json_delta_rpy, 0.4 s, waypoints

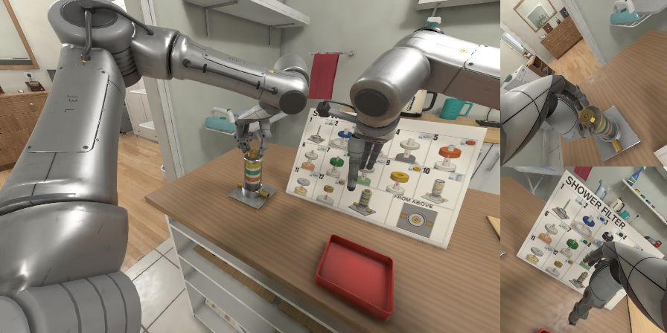R 608 86 1044, 0 0 -100, 100 0 0, 104, tips 9 -10 133, 25 112 135, 7 113 135, -11 113 131. L 579 363 1048, 0 0 -100, -1 -100 0, 38, tips 14 -24 134, 26 -77 135, 7 -78 135, -11 -43 71. Head 35 28. Camera 130 54 1282, 72 51 -47, 58 -81 0

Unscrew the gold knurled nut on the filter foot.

{"right": {"position": {"x": -0.1, "y": 0.2, "z": 0.0}, "rotation": {"roll": 0.1, "pitch": 0.0, "yaw": 0.0}}, "left": {"position": {"x": -0.3, "y": 0.8, "z": -0.5}, "rotation": {"roll": 0.0, "pitch": 0.2, "yaw": -31.7}, "grip": 0.37, "thumb": {"thumb_x": 0.3, "thumb_y": -0.1, "thumb_z": 0.0}, "index": {"index_x": 0.0, "index_y": 0.5, "index_z": 0.0}, "middle": {"middle_x": 0.0, "middle_y": 0.1, "middle_z": 0.0}, "ring": {"ring_x": 0.0, "ring_y": 0.0, "ring_z": 0.2}}}
